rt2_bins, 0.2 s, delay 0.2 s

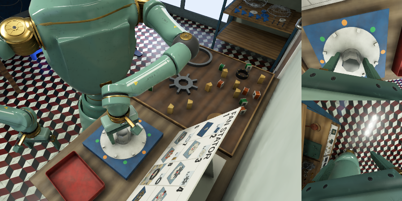R 247 -350 664, 0 0 -100, -50 -87 0, 110. L 483 -51 859, 0 0 -100, 2 -100 0, 70. Base. Camera 863 -155 1491, -57 33 -75, 48 88 1

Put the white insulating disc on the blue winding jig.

0 128 128 128 128 128 128 0 128 128 130 128 128 128 93 128 128 128
